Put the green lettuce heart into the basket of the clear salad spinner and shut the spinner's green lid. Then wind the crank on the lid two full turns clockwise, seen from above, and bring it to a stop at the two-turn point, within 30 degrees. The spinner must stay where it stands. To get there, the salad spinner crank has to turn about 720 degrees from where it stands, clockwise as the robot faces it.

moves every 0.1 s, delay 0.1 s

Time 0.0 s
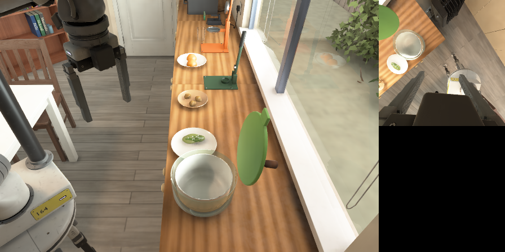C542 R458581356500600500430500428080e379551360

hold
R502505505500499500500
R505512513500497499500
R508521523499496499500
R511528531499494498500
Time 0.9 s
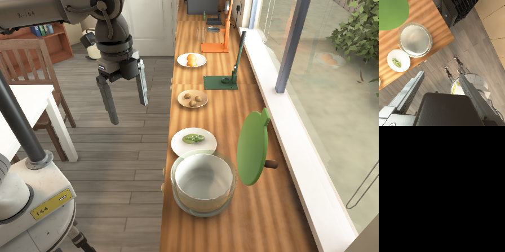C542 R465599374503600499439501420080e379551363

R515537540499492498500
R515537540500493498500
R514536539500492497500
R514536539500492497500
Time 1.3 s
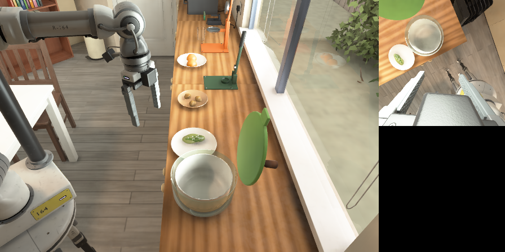C542 R471614391506600498449501414080e385553366

R514537540499492498500
R515536539499493498500
R515536540500492497500
R515536540500492497500
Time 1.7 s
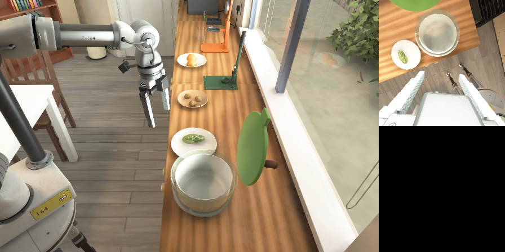C542 R477630407509600497459501409080e393556371

R514536539500493498500
R514537540499493498497
R514537540499492498500
R515537540500492497500
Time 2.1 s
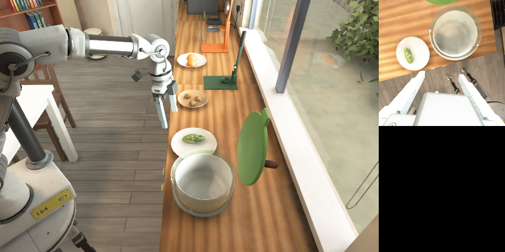C542 R483645424512599497469501405077e404562379

R515536539500492497500
R514536539500492497500
R515537540499492498500
R515537540499492498500
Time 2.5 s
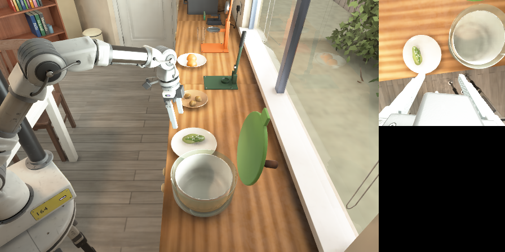C542 R489660440515599498480501402077e414572389

R514536539500493498500
R514536540500493497500
R515535539500493497500
R514534536500492497500
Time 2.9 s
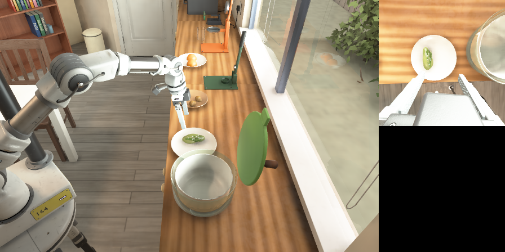C542 R495675457518598499491500400077e422587401

R512529530500493498500
R509523525500495498500
R506514516
R503506506500499499500
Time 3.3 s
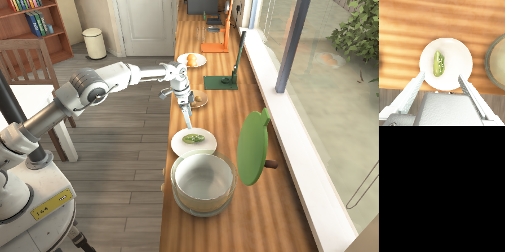C542 R499686468520598500499500400077e426604410

hold
R500499500
hold
hold
